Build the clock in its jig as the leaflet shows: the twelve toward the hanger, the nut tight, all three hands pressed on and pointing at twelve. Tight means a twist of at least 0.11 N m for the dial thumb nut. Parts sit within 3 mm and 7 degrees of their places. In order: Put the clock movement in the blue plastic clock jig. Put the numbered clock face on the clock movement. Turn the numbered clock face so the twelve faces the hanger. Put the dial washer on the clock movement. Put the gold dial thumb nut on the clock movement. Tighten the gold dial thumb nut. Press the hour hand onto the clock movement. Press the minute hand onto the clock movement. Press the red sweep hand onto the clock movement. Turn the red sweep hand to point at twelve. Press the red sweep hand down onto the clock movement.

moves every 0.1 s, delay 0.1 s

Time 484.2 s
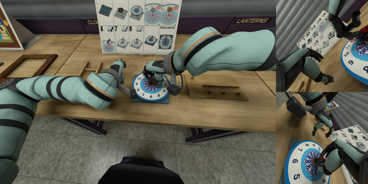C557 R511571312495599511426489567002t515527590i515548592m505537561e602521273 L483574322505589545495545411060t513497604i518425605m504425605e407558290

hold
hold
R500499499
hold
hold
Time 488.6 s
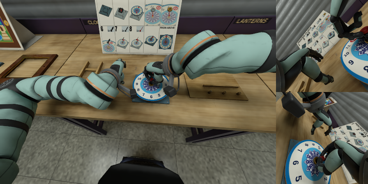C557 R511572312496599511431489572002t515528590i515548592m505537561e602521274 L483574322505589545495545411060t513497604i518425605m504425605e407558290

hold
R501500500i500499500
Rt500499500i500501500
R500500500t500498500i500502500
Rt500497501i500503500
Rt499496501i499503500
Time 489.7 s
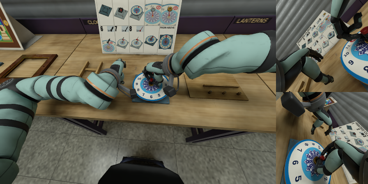C557 R511573313496599511431490572010t515522590i515553592m505537561e602521274 L483574322505589545495545411060t513497604i518425605m504425605e407558290

R500494498
R500493499
R500493500
R500494500
R500494499
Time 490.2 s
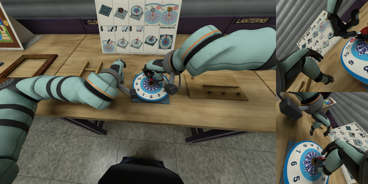C557 R511570313496599511431490572009t515524591i515555592m505537562e602520273 L483574322505589545495545411060t513497604i518425605m504425605e407558290

R501495499
hold
R500497499
hold
hold
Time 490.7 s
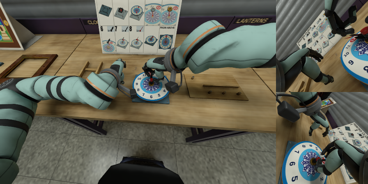C557 R512569313496599511431489572009t515524591i515555592m505537562e602519273 L483574322505589545495545411060t513497604i518425605m504425605e407558290

hold
R500499499t500499500i500501500
R500499499498500499500
R500499498496500499500
R500499498495499499500t500499500
R501499499495499498500
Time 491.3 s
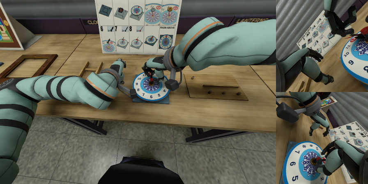C557 R512569312497600507431493572010t515524591i515555592m505537562e601519273 L483574322505589545495545411060t513497604i518425605m504425605e407558290

R501500500494499498500
R500501499493499498500
R500500498493499498500
R500500499495499499500
R500501499497500500500
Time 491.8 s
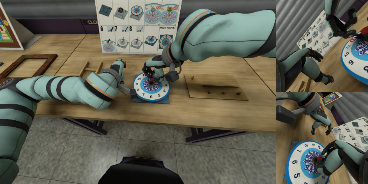C557 R512569312501600495430504571010t515523591i515556592m505537562e599518274 L483574322505589545495545411060t513497604i518425605m504425605e407558290

hold
R500500499
R500501499
hold
hold
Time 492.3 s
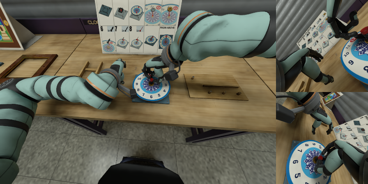C557 R512571312501600493430505571010t515523591i515556592m505537562e599519274 L483574322505589545495545411060t513497604i518425605m504425605e407558290

R500499499
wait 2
Rt500503500i500497500
Rt500505500i500495500
Ri500495500
Ri500496500
hold
Rt500501500
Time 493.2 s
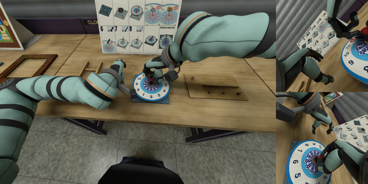C557 R512571312501600493430505571003t515528591i515551592m505537562e599519275 L483574322505589545495545411060t513497604i518425605m504425605e407558290

Rt500498499i500498499
Rt500499499i501497498m500500498
R501499498m500500497
Rt500501499i500497499
Ri500497499m500500497
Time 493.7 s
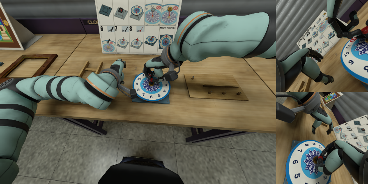C557 R512571312501600493430505571003t515527590i516549591m505537560e599519274 L483574322505589545495545411060t513497604i518425605m504425605e407558290

hold
hold
Ri501496499m500500499
Rt501502500m500500499
Ri501496498m500500498
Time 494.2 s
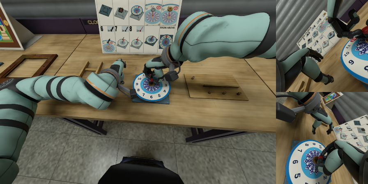C557 R512571312501600493430505571003t514527590i515549592m506537557e599519274 L483574322505589545495545411060t513497604i518425605m504425605e407558290

Rm500500498
Rt500502499
hold
R500498498500501500500
R500499499500503500500
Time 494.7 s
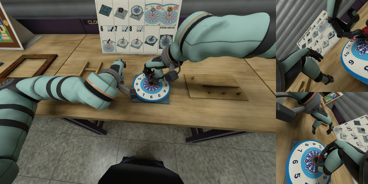C557 R512571312501600493430505571003t515528590i516549592m506537555e599519274 L483574322505589545495545411060t513497604i518425605m504425605e407558290

R501499499501505501500
R501499499501506501500
R500499499501506501500
R500499499501506502500t501503499
R501499499501506502500m500500499
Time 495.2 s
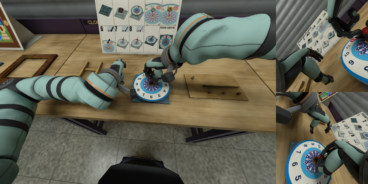C557 R512571312499600494436504577003t514527590i516548591m506537555e599518274 L483574322505589545495545411060t513497604i518425605m504425605e407558290

R501499498500507501500i500496499e499496499
R501499498500507501500 Le500502502
R501499498501506501500e499498500
R502501499501505501500
R501499499501503501500t501502500
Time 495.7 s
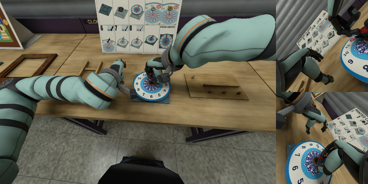C557 R512570312495600495446502584002t514528589i515549592m506537554e599515273 L483574321505589544495545411060t513497604i518425605m504425605e407558290

R501500498500502500500t500502500i501496498m500500501
hold
Rt500501500m500500502
Ri500497498
Rm500500502
Ri500497499m500500501
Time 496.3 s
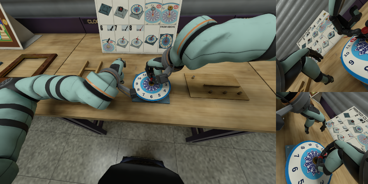C557 R512570312495600496449501586002t515528590i515549592m506537556e598515273 L483574322505589545495545411060t513497604i518425605m504425605e407558290

R501500499501499500500t501500500i500499500m500500499
R501499499501498500500t500499500i501500500m500500499
R500499498501496500500t500498500i500501500
R500499498502494500500t500497500i500502500
R500499498503492501500t500497500i500503500
R500499498503491501500t499496501i499506500m500500501
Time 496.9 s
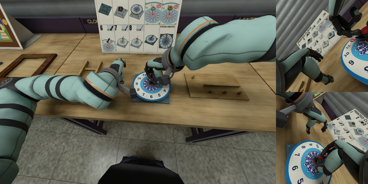C557 R512570312495600498444499583005t515526589i515550592m506537556e599516273 L483574322505589545495545411060t513497604i518425605m504425605e407558290

R500498498503491500500t499498501m500500503
R500498498503491500500m500500505
R500499499503491500500
R500500499503491500500m500500503
R500500499502492500500
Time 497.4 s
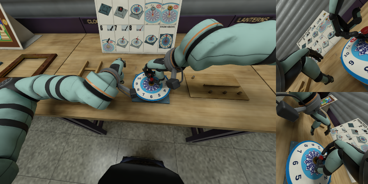C557 R512570311494600502431494572010t514523590i514556592m506537560e602519272 L483573322505589545495545411060t513497604i518425605m504425605e407558290

R500500499502494500500
R500500499502495501500
hold
R500499499500499500500
hold
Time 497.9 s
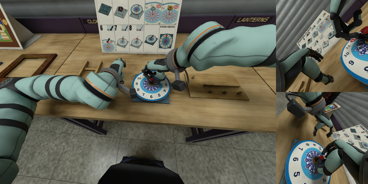C557 R512571312493600505423492564010t514523590i514556592m506537562e603521272 L483573322505589545495545411060t513497604i518425605m504425605e407558290

hold
Rt500502500i500497499
Rt501505500i501494499
Ri501495500
Ri500495500
Rt500501500i500496500
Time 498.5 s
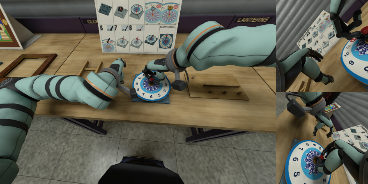C557 R512571312493600505423492564005t515527590i515552591m506537562e603521272 L483573322505589545495545411060t513497604i518425605m504425605e407558290

Rt500498500i500499500
Rt500499499i501498498
Rt500502498i501496497m500500498
Rt500505497i501494496m500500497
hold
Rt501504499i501494498m500500497
Rt500502500i500496500
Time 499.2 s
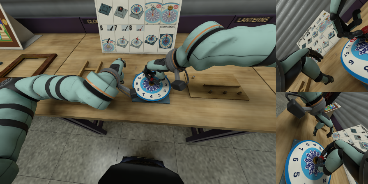C557 R512571312494600505423492564003t515527589i515549591m506537559e603521272 L483574322505589545495545411060t513497604i518425605m504425605e407558290

Rm500500497
Ri501496498
Rt501504498i501495497m500500497
Ri501494497
Rt500505498i501494497
Rm500501498
Rt501505498i502493496
R501499498500501500500t501506498
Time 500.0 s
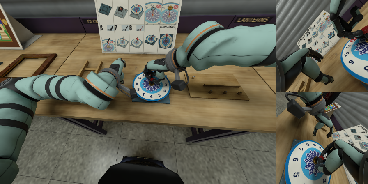C557 R512571312494600505423492564003t515528590i515549592m506537554e603521272 L483574322505589545495545411060t513497604i518425605m504425605e407558290

R501499498500503500500i501492496
R500499498501504500500
R500499499501505500500
R500499499500505500500
R500499499500505500500
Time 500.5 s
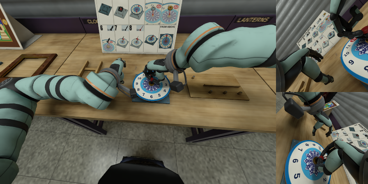C557 R512571312494600506427492568003t514528590i515549592m506538552e603520272 L483573322505589545495545411060t513497604i518425605m504425605e407558290

R500499499500506500500t501503499i501494497
R500499499500506500500i501495497
R500499499500506500500t501502499i501497498m500500501
R500499499501505500500
R500499499501505500500m500500502
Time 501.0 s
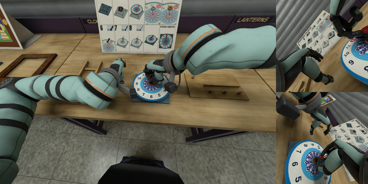C557 R512571312495600506435492575003t514528590i515548591m506538553e601519273 L483574322505589545495545411060t513497604i518425605m504425605e407558290

R500499499500505500500
R500499499500505500500
R500498500t500503499i500496498
R500498500500502500500i500495498m500500499
Rt501504499
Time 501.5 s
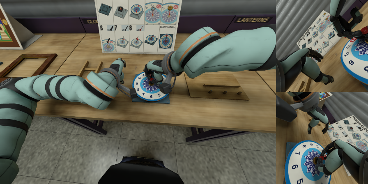C557 R512571312495600507441492580003t515527590i516548591m506538555e600518273 L483573322505589545495545411060t513497604i518425605m504425605e407558290

hold
hold
Rm500500499 Lt504498501i500497500m500499500
Lt525485500i501490498m500490501
Lt543463490i503471490m500474498
Lt542444474i504463481m500463491
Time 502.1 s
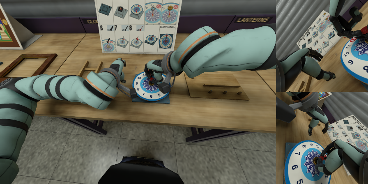C557 R512571312495600507442492581003t514527590i515548591m506538553e600518273 L483574322505589545495545411059t528489606i518417604m504418606e407558290

Lt517436462i504470481m500463484
Lt493449467i502484487m500473483
Lt483470481i501493493m500488491
Lt488489495i499501501m500498498
Lt495503504i494519515m499515510
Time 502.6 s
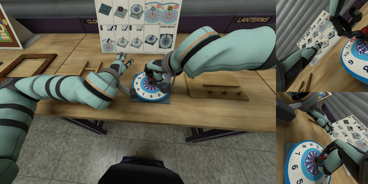C557 R512571312495600507442492581003t514527590i515548591m506538553e600518273 L483573322505589545495545411025t552416563i522381583m504374589e407558290

Lt494517510i491546524m500559514
Lt487529510i494567518m501582486
Lt477536502i498557506m502566463
Lt477532496i501532499m502530462
Lt483521495
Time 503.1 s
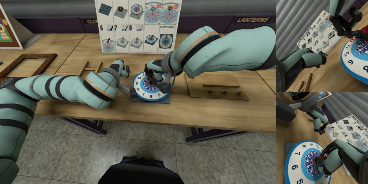C557 R512571312495600507442492581003t514527590i515548591m506538553e600518273 L483574322505589545495545411000t532446573i514451607m505461574e407558290

Lt491509496i500503499m500501494
Lt496504498
Rt500502499i500498499 L500498499500501500500t498503498i500504499m500500499
Rt500500499i500499500 L501497498500503501500i500504499
Rt500499500i500501500 L501495498501506501500i500503499
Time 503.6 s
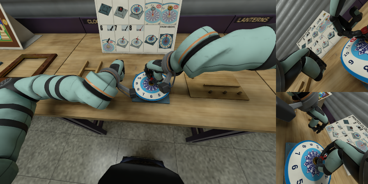C557 R512571312495600507442492581003t514527590i515548591m506538553e600518273 L483573322505589545494545411000t519462568i514458605m505463563e407558290

R500499498500499500500t500498500i500502500 L501493499502509501500
R500499498500497500500t500497500i500503499 L502493499502511501500
R501498498500496500500t500497500i500503500 L503493498502513501500
R501498499500495501500t500497500i499506500m500499504 L503493497502515501500
R501498499500494501500t500499500m500500505 L504493497502516501500
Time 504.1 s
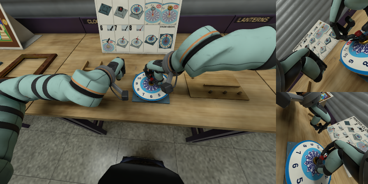C557 R512571312495600507438492578009t514523590i515552591m506538553e601518273 L484571321512588546475547415000t518463567i515462604m505463563e401555287

R501498499500494500500m500500505 L505494497502515501500
R500499499500494500500m500500505 L505494497502515501500
R500499499500494500500m499499504 L505496496502515501500
R500499498500494500500m499499503 L505497496503515501500
R500499498500495500500m500500502 L506498494503516501500
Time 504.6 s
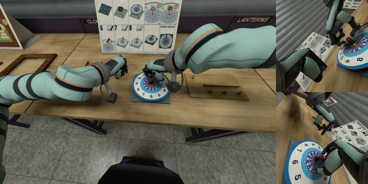C557 R512571312494600506430492571011t514523590i514556591m505537561e602520272 L487569320523587544451549428000t518463568i515462604m505463563e393552281

R501499499500497500500 L506498493503515500500
L506499491503515500500
L506499489503515500500
L507499488502515500500
L509498486502515500500
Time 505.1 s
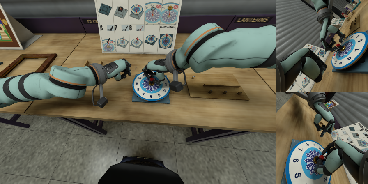C557 R512571312494600505427492568011t514523590i514556591m505537562e603521272 L490569316534584541433553448000t518463568i515462604m505463563e388551276

L510498486503515500500
L511499486503515500500
L515502485503516500500
L519505484503516500500
L520506486502514499500
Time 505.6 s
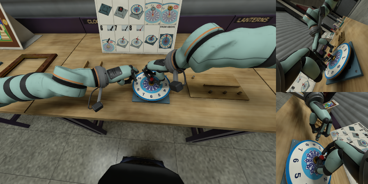C557 R512571312494600505427492568011t514523590i514556591m505537562e603521272 L497569308545582535421555472000t518463568i515462604m505463563e387550275

L519507491501510499500
L516507495501506500500
L511504497
L506501499500501500500
hold
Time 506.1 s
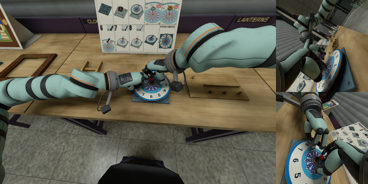C557 R512571312494600505427492568011t514523590i514556591m505537562e603521272 L505573305549582530418555484000t518463568i515462604m505463563e392554280

hold
hold
Lt505500500i501494502m499501493
hold
Lt505500500i501494502m499502494
Lt504500500i502494502m500502496
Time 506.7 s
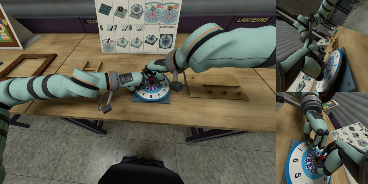C557 R512571312494600505427492568011t514523590i514556591m505537562e603521272 L505573305550582530418555485000t522463568i516458605m504464557e393554280

Lt504500499i501494502
Lt504500499i501494501
Lt504500499i501494501
Lt504500499i501494501
Lt504500499
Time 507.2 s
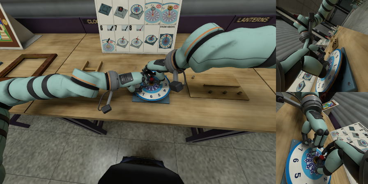C557 R512571312494600505427492568011t514523590i514556591m505537562e603521272 L505573305550582530418555484000t529464567i517453607m505466554e393554280

Lt504500499i500494501
Lt504500499i500494501
Lt504500498i500494501
Lt504499498i500494501
L500499499t504499498i500494501
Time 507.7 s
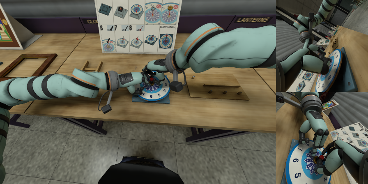C557 R512571312494600505427492568011t514523590i514556591m505537562e603521272 L505573305550582530418555484000t535463564i517447608m505466553e393554280

L500500500t504499498i500494501
L500501500t504499498i501494500
L499501500t504499498i501494500
L499502500t504499497i501494500
L500503501t503499497i500497500
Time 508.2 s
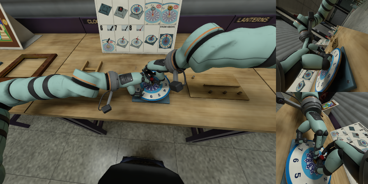C557 R512571312494600505427492568011t514523590i514556591m505537562e603521272 L505574306550582530418555485000t541462561i518438608m505466553e392554280

L500503500t503499497
L500502500t503499497
hold
hold
hold
Li500501499
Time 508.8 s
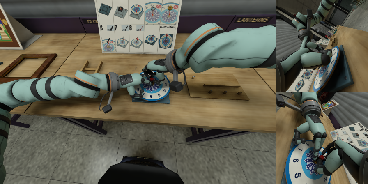C557 R512571312494600505427492568011t514523590i514556591m505537562e603521272 L505576307550582530418555484000t546460557i518437608m505466553e392555280

hold
L498499498i500502499
L497499498i500504499
L497499498i500505499
L497499499i500505499
L497499499i500503499
L498499499i500502499
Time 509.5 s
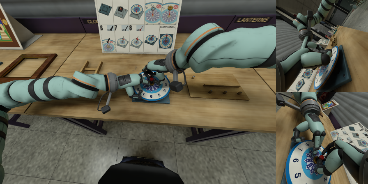C557 R512571312494600505427492568011t514523590i514556591m506537562e603521272 L504576306550581530418555485000t546460557i518443606m505466553e391555279

L498498498
L498498498
L498499498
hold
hold
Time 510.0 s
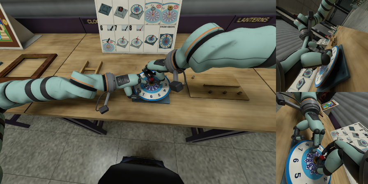C557 R512571312494600505427492568011t514523590i514556591m505537562e603521272 L502576306550582530418555485000t546460557i518445606m505466553e390554278

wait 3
L502499499
hold
L503499500
L503499500
L502500500
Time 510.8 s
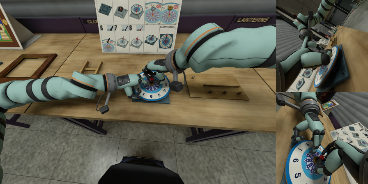C557 R512571312494600505427492568011t514523590i514556591m505537562e603521272 L503576306550582530418555485000t546460557i518445605m505466553e391555278

L502500499
L501500499
L501501499
L501502499
hold
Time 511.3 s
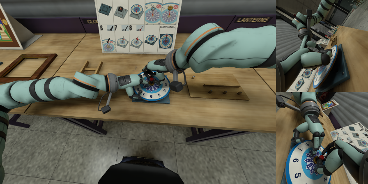C557 R512571312494600505427492568011t514523590i514556591m505537562e603521272 L504577307550582530418555485000t546460557i518445605m505466553e391556279

L500501499
Li499501500
Li499502499
L501501499i500503499
Li500504499
Li501505499
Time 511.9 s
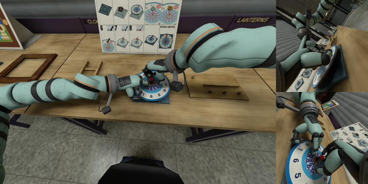C557 R512571312494600505427492568011t514523590i514556591m505537562e603521272 L504578307550581530418556485000t546460557i517443605m505466553e391556279

Li501506499
Li501507499
Rt500502500i500497500 Li501508499
R500498500t501505500i501495500 L500501499i500509499
R500499500 L500502499
R500499500t500503500i500495500 Li499509498
Ri500495500 L500503499i499508497
Rt500501500i500497500 L500505500i499506498
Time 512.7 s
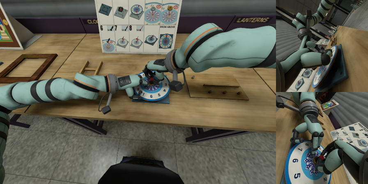C557 R512571312494600505427492568004t515527590i515551592m506537562e603521273 L504578307550581530419556485000t546460557i518444606m505466553e391557279

Rt500500499i500497498 L499505501i500504498
Rt501506496i502492495m500500498 L499505501i500505498
Rt502512493i503487491m500500497 L500505501i501507498
Ri502488492 Li501511497
Rm500500497 L501504501i501512497
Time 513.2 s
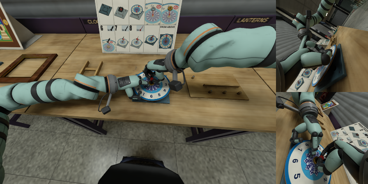C557 R512571312494600505427492568003t515528589i516549591m506537560e603521273 L503578307551581530419557485000t546460557i518441605m505466553e391557278

Rt501513494i502487493 Li500512498
Rt501514494i499486492m500500497 Li499511498
Rt502513494 Li499510499
Rt502514492i503485490m500500497 Li499510498
Li499511498
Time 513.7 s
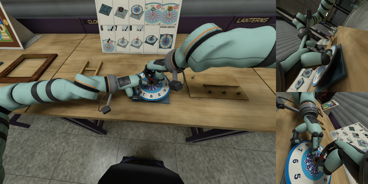C557 R512571312494600505427492568001t515529590i516548592m506537556e603521273 L503578307551581530419557485000t546460557i518441606m505466553e391557278

Li499512497
R502499500m500501498 Li499513497
Li499514496
R502499500500502500500 Li500514496
R502498499500503500500
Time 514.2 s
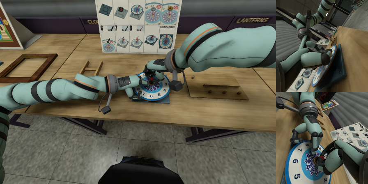C557 R512571313494600505427492568002t515528590i515548592m506538553e603521273 L503578307551581530419557485000t546460557i517442606m505466553e391557279

R502498499500504500500 Li501514496
R502497499500506501500
R502497499500507501500
R502497500500508500500e496493500
R502497500501509500500 Li499514496
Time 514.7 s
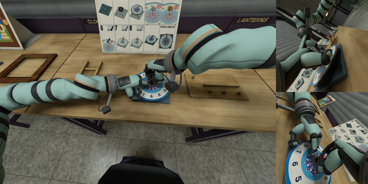C557 R512571312494600506435492575002t515529590i515548592m506538553e602520273 L503578307551581530419557485000t546460557i519442606m505466553e391557278

R502498499501509500500
R502501500500509500500 Li498513496
R502500500500509500500
R502500500500509500500
R502500500500509500500
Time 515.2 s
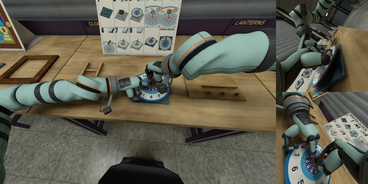C556 R512572314495600507448491585002t516529590i515548592m506538553e600519275 L504580308551581530419557485000t546460557i517442605m505466553e391558279

R502500499500508500500 Li500513497
R502500499500508500500 Li500512497
R503500499500508500500
R503500499500508500500 Li500512497
R502500499500506500500 Li501512497
